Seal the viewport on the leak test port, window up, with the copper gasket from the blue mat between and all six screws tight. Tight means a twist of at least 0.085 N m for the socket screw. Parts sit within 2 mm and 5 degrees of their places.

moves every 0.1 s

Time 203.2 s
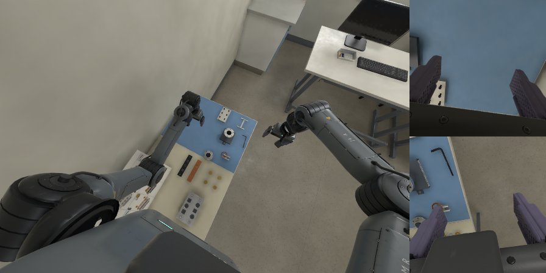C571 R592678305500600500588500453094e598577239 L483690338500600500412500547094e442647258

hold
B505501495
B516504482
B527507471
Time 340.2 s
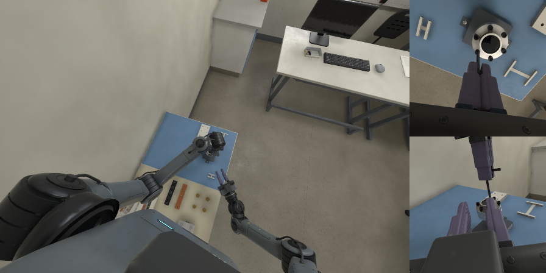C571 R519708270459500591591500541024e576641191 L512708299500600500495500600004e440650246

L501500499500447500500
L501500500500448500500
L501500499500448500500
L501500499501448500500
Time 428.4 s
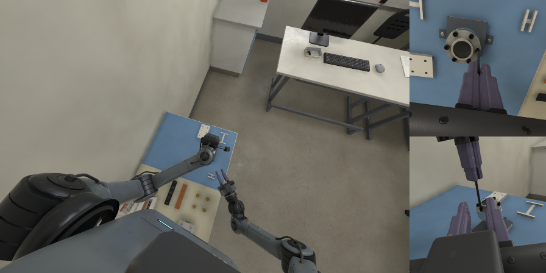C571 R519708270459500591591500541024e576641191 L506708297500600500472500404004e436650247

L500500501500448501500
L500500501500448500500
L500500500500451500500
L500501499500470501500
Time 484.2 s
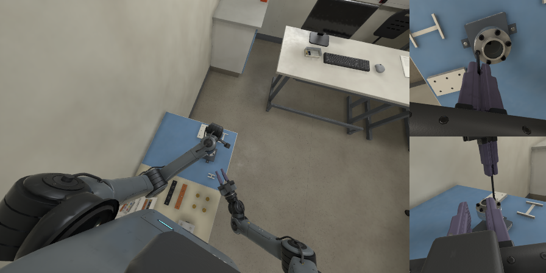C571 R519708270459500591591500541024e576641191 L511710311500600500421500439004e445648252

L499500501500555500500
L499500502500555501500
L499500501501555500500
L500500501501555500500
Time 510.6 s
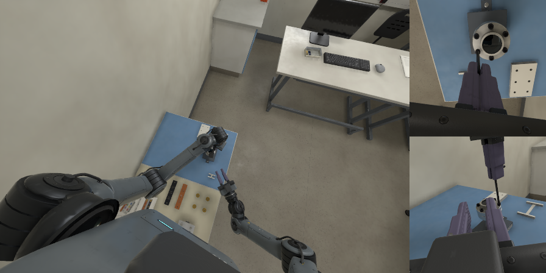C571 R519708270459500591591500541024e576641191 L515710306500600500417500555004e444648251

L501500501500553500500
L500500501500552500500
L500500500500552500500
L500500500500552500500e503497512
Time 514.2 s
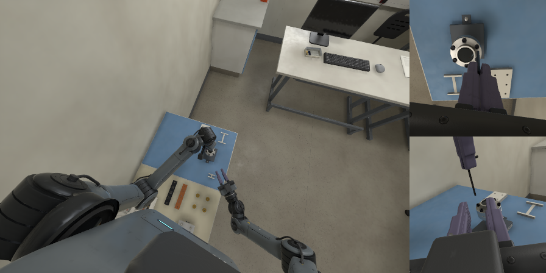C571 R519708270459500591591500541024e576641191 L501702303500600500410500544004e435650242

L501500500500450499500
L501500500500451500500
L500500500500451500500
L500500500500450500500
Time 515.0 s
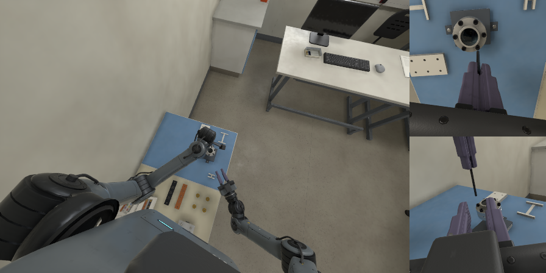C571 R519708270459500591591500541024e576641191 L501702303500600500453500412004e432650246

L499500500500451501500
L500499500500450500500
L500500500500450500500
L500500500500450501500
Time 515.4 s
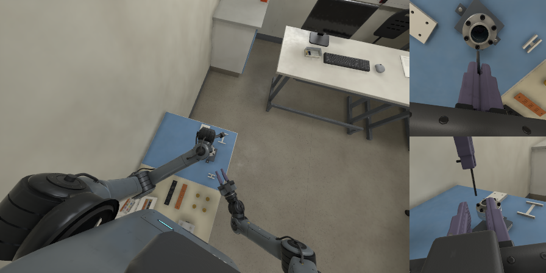C571 R519708270459500591591500541024e576641191 L501702303500600500527500404004e432650250

L500500500500450501500
L500500501500454500500
L500500500500472500500
hold
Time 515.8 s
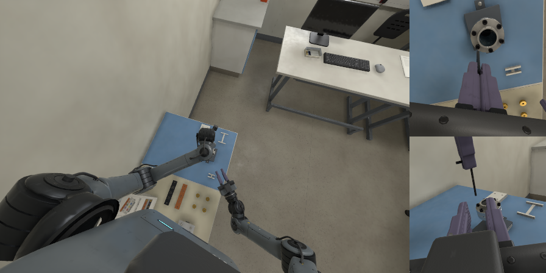C571 R519708270459500591591500541024e576641191 L501702303500600500573500432004e433649255

L500500500500499500500
hold
L501501500
L501507499
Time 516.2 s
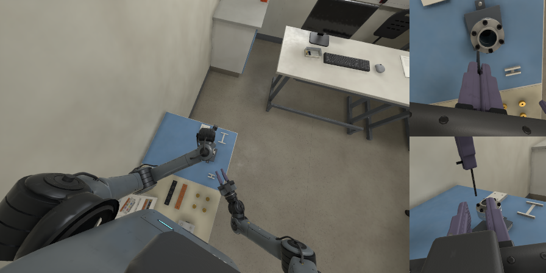C571 R519708270459500591591500541024e576641191 L501703303500600500573500432004e434649254

L501513499
L500514499
L499512501
L499510501
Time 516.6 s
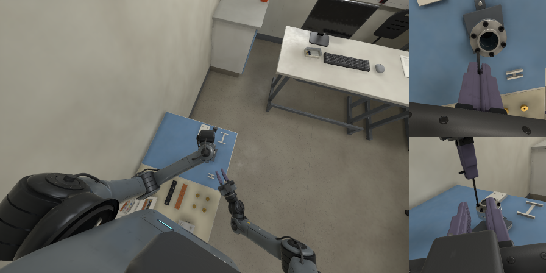C571 R519708270459500591591500541024e576641191 L501709303500600500573500432004e437650250

L500507500
L500504500
hold
hold
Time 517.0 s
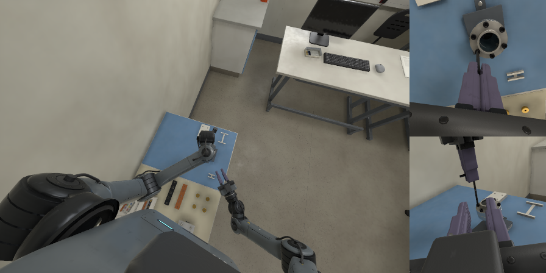C571 R519708270459500591591500541024e576641191 L501710303500600500573500432004e439650248

L500501500500522500500
L500501500500545500500
L500501500500553500500
L500501500500554500500
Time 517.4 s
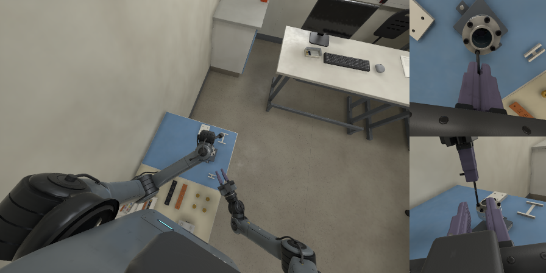C571 R519708270459500591591500541024e576641191 L501710303500600500518500402004e436650247

L499501500500554500500
L499501500500553500500
L499501500500553500500
L499501500500553500500
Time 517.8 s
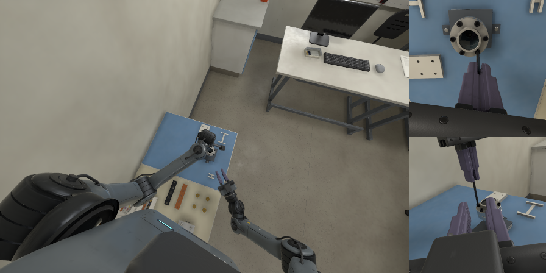C571 R519708270459500591591500541024e576641191 L501710303500600500441500419004e434650244

L499501500500553500500
L499501500501553500500
L500501500501553500500
L500501500500553501500
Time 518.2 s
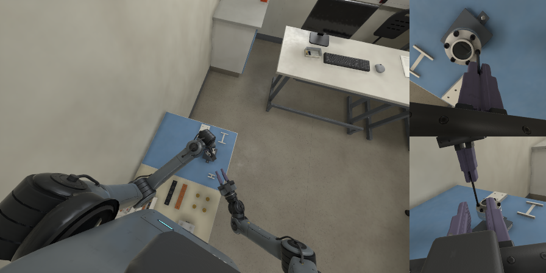C571 R519708270459500591591500541024e576641191 L501710303500600500401500488004e433650243

L500501500500553501500
L499501500500553500500
L499501500500553500500
L500501501500552500500
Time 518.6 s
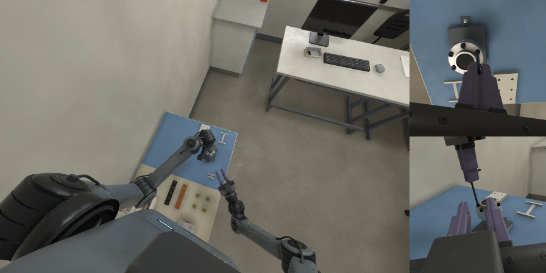C571 R519708270459500591591500541024e576641191 L501710303500600500423500564004e434650243

L500501501500552500500e508500507
L500501500500553500500
L500501500500553500500
L500501500500553500500
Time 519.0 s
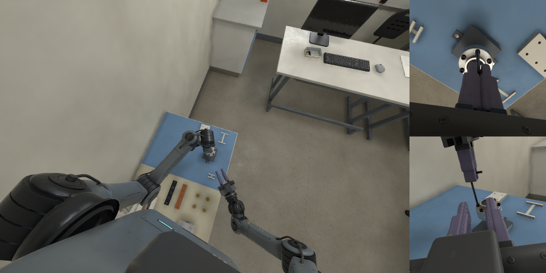C571 R519707270459500591591500541024e576641191 L501710303500600500493500600004e438650245

L500501501500553500500
L500501501501553500500
L500501501501553500500
L500501501500553500500e503499507
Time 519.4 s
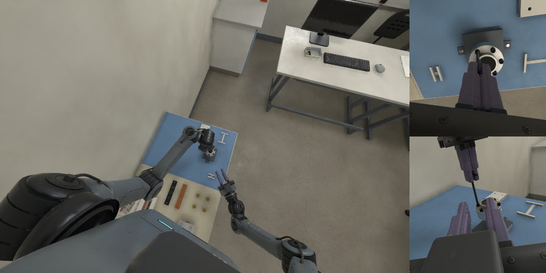C571 R519708270459500591591500541024e576641191 L501710303501600500560500580004e440649250

L500501501500552501500e501499503
L499501500500549500500e498500502
L499501501500531500500
L500500501501511500500
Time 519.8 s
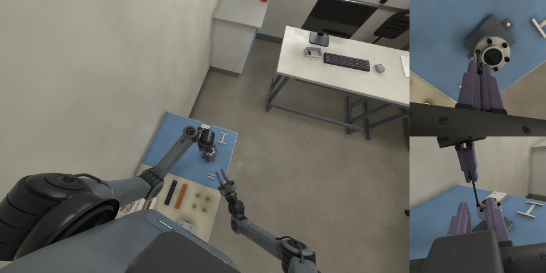C571 R519708270459500591591500541024e576641191 L501710303500600500596500527004e441649250

hold
hold
L500500501500492500500
L500500501500485500500
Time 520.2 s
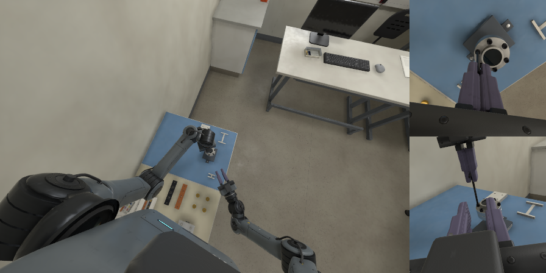C571 R519708270459500591591500541024e576641191 L501710303500600500594500533004e441649250

L500497501500489500500
L499493500500491500500
L500494500500475500500
L500497500500456500500
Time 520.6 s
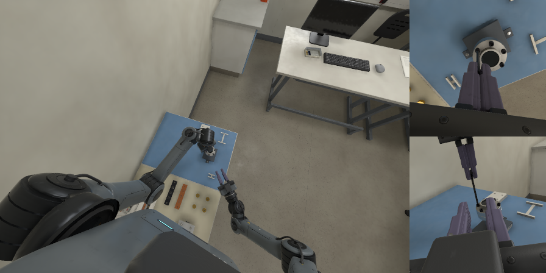C571 R519708270459500591591500541024e576641191 L501708303500600499579500561004e442649247

L499498500501448500500
L500498499501449500500
L503494498500464500500
L507490498500480500500
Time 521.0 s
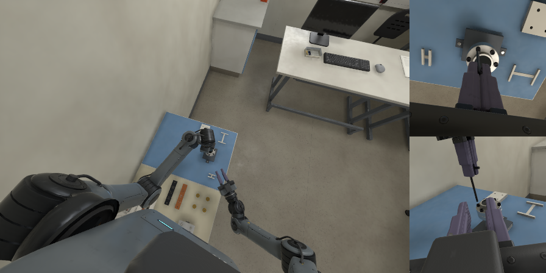C571 R519708270459500591591500541024e576641191 L502706302500600500527500596004e439650243

L512490497500486500500
L515492495500486500500
L516494495500485500500
L516496495500486500500
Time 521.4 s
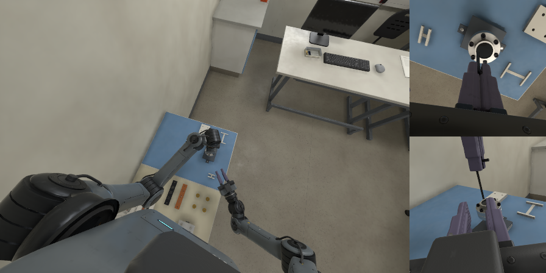C571 R519708270459500591591500541024e576641191 L507703301500600500508500600004e441650243

L515498495500487500500
L514498495500484500500
L508499497500472500500
L503500499500459500500
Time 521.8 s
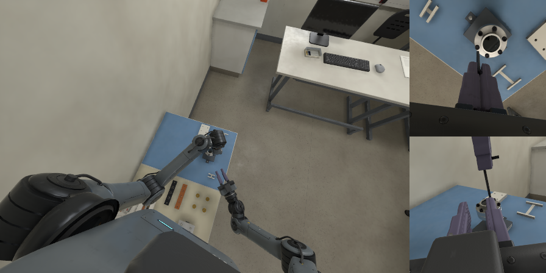C571 R519708270459500591591500541024e576641191 L513702299500600500469500595004e442649245

L500500499500452500500
L500500499500451500500
L500500500501451500500
L500500500501451500500
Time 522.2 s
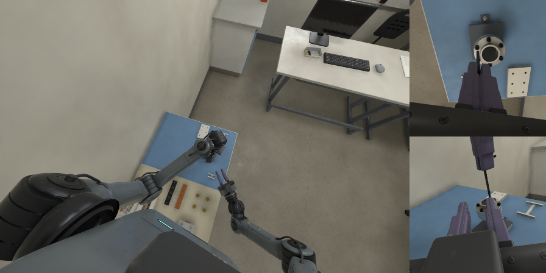C571 R519708270459500591591500541024e576641191 L513703299500600500412499548004e440650246

L500499500500452500500
L501500500500452500500
L501500500500451500500
L500500500500451500500
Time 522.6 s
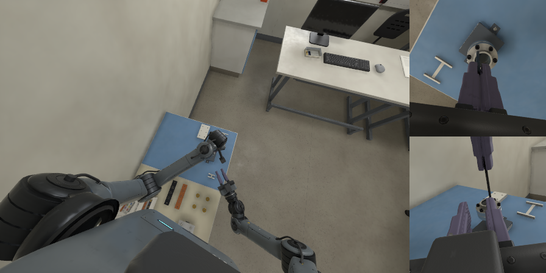C571 R519708270459500591591500541024e576641191 L513702299500600500401500485004e439650248

L500500500500451500500
L500500500501451500500
L501500500501452500500
L500500500500452500500
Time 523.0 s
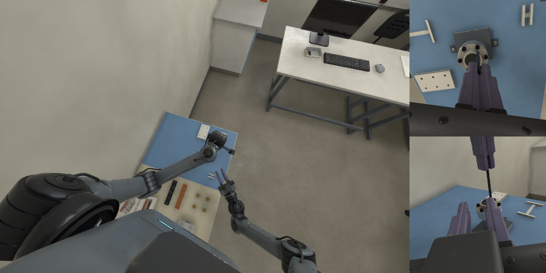C571 R519708270459500591591500541024e576641191 L513702299500600500446500416004e439649250

L500500500500451500500
L500500501500451500500
L500500501500451500500
L501500500500452500500
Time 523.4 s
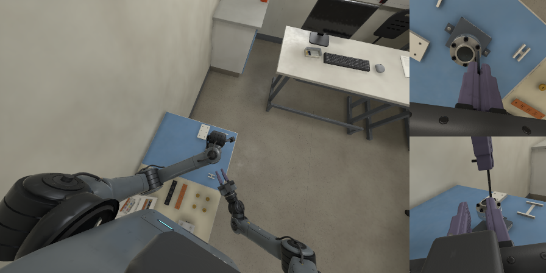C571 R519708270459500591591500541024e576641191 L513702299501600500518500402004e441649254

L500500500500452501500
L500500500499455501500
L500499501500472500500
L500500500500490500500
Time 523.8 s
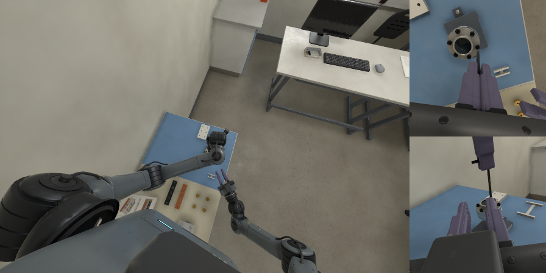C571 R519708270459500591591500541024e576641191 L513702299500600500565500424004e443648257

hold
hold
L501507499
L501514499
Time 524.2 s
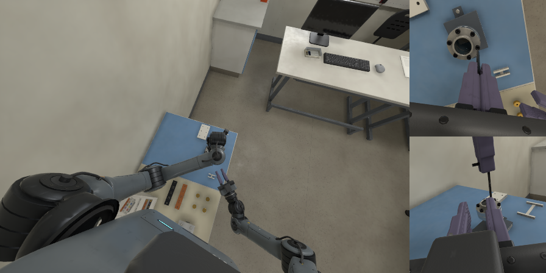C571 R519708270459500591591500541024e576641191 L513705299500600500565500424004e444648256

L500515499
L499511501
L499509501
L500507500
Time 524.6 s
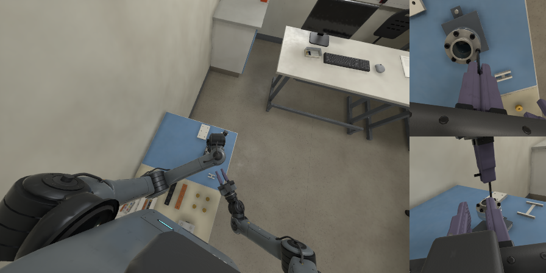C571 R519708270459500591591500541024e576641191 L513710299500600500565500424004e448648251

L500504499
L500502500
hold
hold
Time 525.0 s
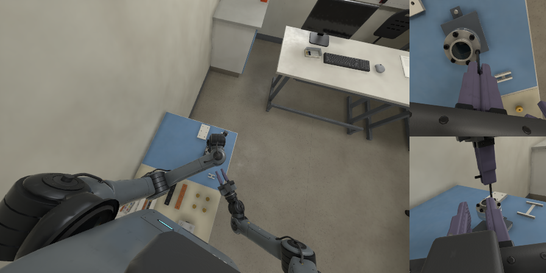C571 R519708270459500591591500541024e576641191 L513710299500600500565500424004e448648250

L500500500500522500500
L500500500500545500500
L500501500500552499500
L500500500500552500500
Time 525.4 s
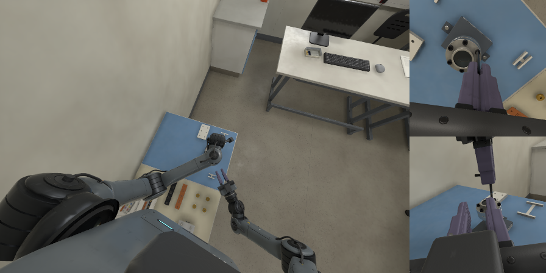C571 R519708270459500591591500541024e576641191 L513710299500600500518500402004e445649249

L500500499500552500500
L499500500500552500500
L499500500500552500500
L500500500500552500500
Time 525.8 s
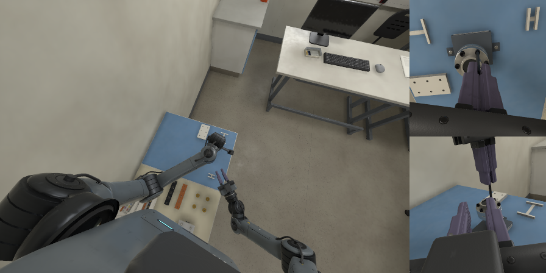C571 R519708270459500591591500541024e576641191 L513710299500600500434500425004e441649247

L500500500500552500500
L500500500500552500500
L500500500501552500500
L499500500501552500500
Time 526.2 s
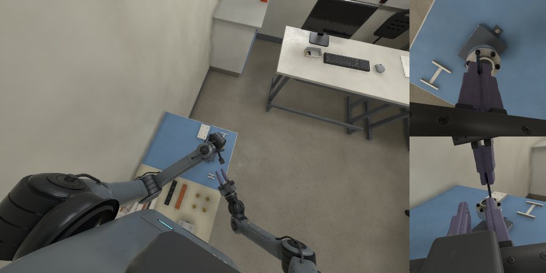C571 R519708270459500591591500541024e576641191 L513710299500600500401500485004e439650246

L499500500500552500500
L499500501500552501500
L500500501500552501500
L500500501500552500500
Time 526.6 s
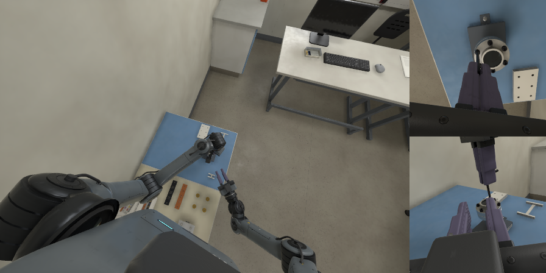C571 R519708270459500591591500541024e576641191 L513710299500600500427500569004e440650247

L500500500500551500500
L500500500501552500500
L500500500500552500500
L500500501500552500500e509498509
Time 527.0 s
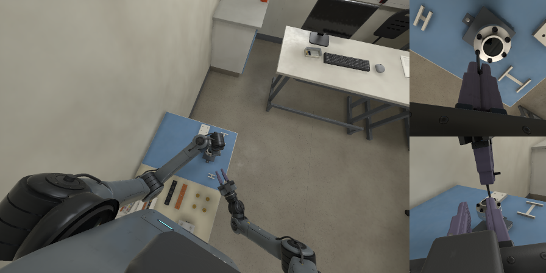C571 R519708270459500591591500541024e576641191 L513710299500600500489500599004e441649248

L500500501500552500500
L500500501500552500500
L500500501500552500500
L500500501500552500500
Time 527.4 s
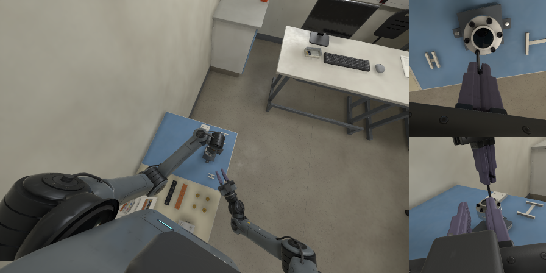C571 R519708270459500591591500541024e576641191 L513710299500600500571500570004e445648253

L500500500500551500500e504497512
L500500500501552501500e501499506
L500500500501552500500e499500501
L500500501500548500500e499500499
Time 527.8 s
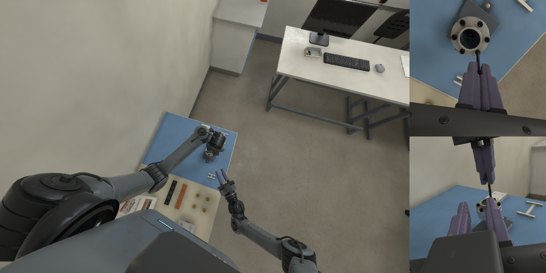C571 R519707270459500591591500541024e576641191 L513710299500600500600500500004e446647256

L500500501500530500500
L500500500500511500500
hold
hold
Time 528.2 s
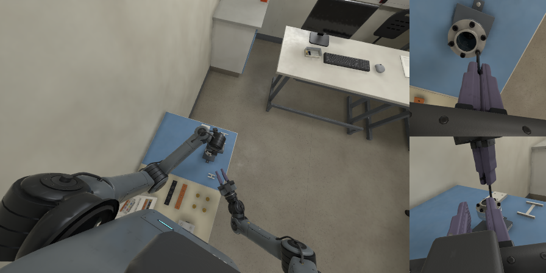C571 R519708270459500591591500541024e576641191 L513710299500600501598500482004e445647256

L500500501499493500500
L500500501500486500500
L500497500500488500500
L499493500500491500500
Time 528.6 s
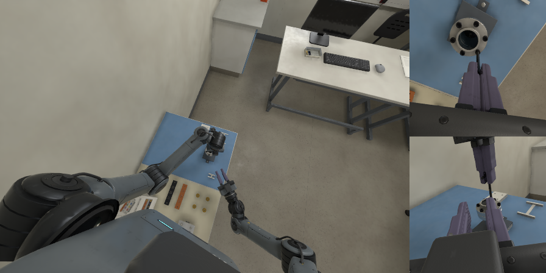C571 R519708270459500591591500541024e576641191 L513710299500600500600500496004e446648255

L499494500500476500500
L500497499500456500500
L499499499500447500500
L500499500501446500500
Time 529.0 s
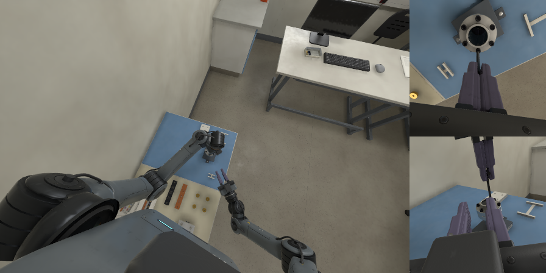C571 R519708270459500591591500541024e576641191 L513708299500600499586500551004e445649249

L500499500501446500500
L499497500500449500500
L497493502500464500500
L495490507500480500500
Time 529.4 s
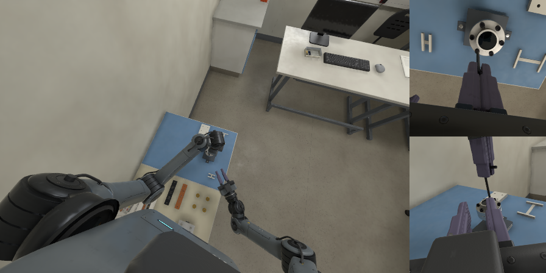C571 R519708270459500591591500541024e576641191 L512706299500600500532500595004e442649246

L490491511500486500500
L487493514500486500500
L486495515500485500500
L487496515500485500500
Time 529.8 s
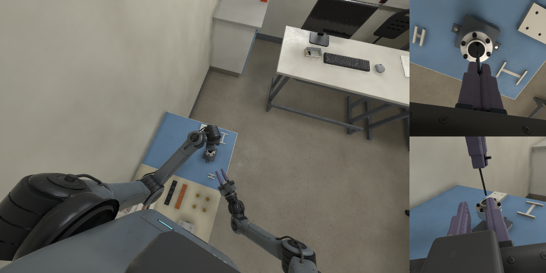C571 R519708270459500591591500541024e576641191 L506703306501600500507500600004e442649245

L487498514500487501500
L489499512501485501500
L494499507501471500500
L498499502500457500500
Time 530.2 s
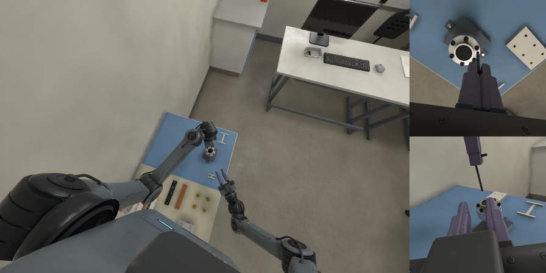C571 R519708270459500591591500541024e576641191 L503702310500600500470500595004e440650246

L500500500500451500500
L501500500500449500500
L500500499500449500500
L501500499500449500500
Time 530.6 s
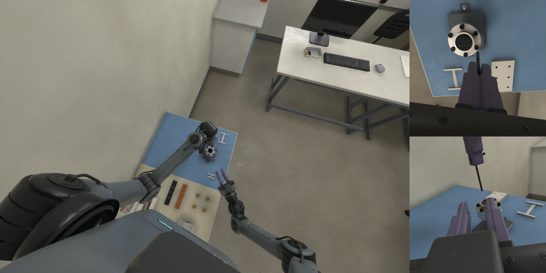C571 R519708270459500591591500541024e576641191 L503702310500600500412500547004e438650247

L501500500500449500500
L500500500501449500500
L500500500500449500500
L500500500500449500500
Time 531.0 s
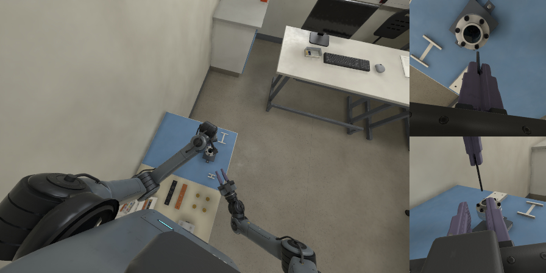C571 R519708270459500591591500541024e576641191 L503702310500600500405500470004e437650249

L501500500500450500500
L500500500500450500500
L500500501500449500500
L501500501500449501500
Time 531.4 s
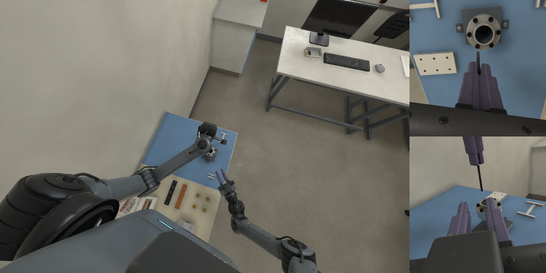C571 R519708270459500591591500541024e576641191 L503703310500600500453500412004e437649252

L501499500500449501500
L500499500500449500500
L499500500500449500500
L500500500500449500500
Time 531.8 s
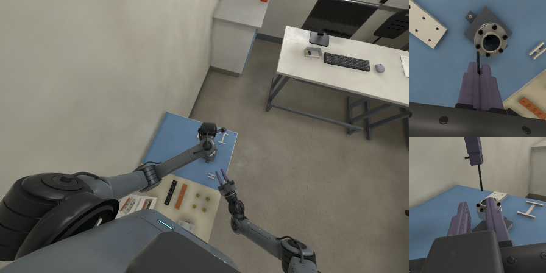C571 R519708270459500591591500541024e576641191 L503702310500600500530500404004e439648257

L500500501500449500500
L500500501500453500500e503498506
L500500500500471501500
L500500500500490500500
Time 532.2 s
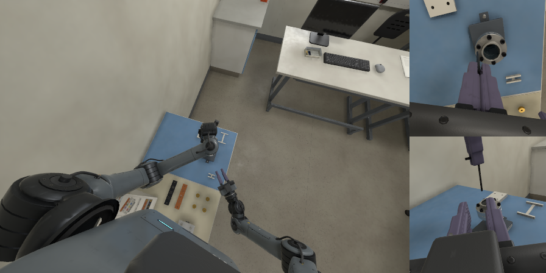C571 R519708270459500591591500541024e576641191 L503702310500600500575501434004e440647260

hold
hold
L501507500
L502514500
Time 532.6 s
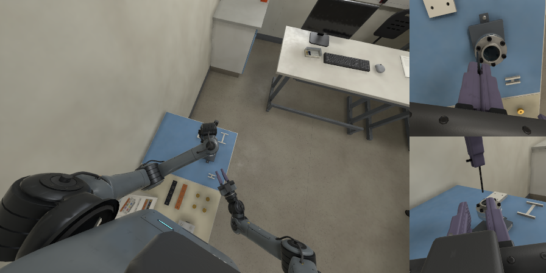C571 R519708270459500591591500541024e576641191 L503703310500600500575500434004e441648258

L502515499
L501512499
L499510500
L500508500
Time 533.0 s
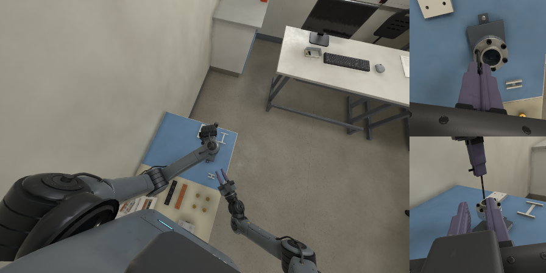C571 R519708270459500591591500541024e576641191 L503709310500600500575500434004e446648253

L500504500
hold
hold
hold
